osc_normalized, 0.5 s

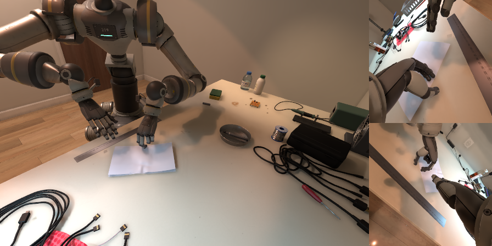R 556 11 805, -7 -8 -99, 66 75 -11, 25, tips 46 87 62, 22 120 82, 4 129 85, -14 122 82, -34 103 71. L 579 177 754, -12 6 -99, -90 41 14, 23, tips 13 -22 104, 20 -57 105, 5 -57 105, -8 -34 56, -18 -33 50. Camera 1106 242 1202, -82 13 -56, 10 99 7

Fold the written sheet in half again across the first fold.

[0.000, 0.001, 0.000, 0.000, 0.000, 0.000, 0.39, 0.000, 0.000, 0.000, 0.000, 0.000, 0.000, 0.000, 0.000, 0.000, 0.000, 0.000, 0.000, 0.000, 0.000, 0.000, -0.078, -0.155, 0.000, 0.002, -0.003, 0.752, 0.40, 0.000, 0.000, 0.000, 0.000, 0.000, 0.000, 0.005, 0.008, 0.000, 0.000, 0.000, 0.000, 0.000, 0.000, 0.000]
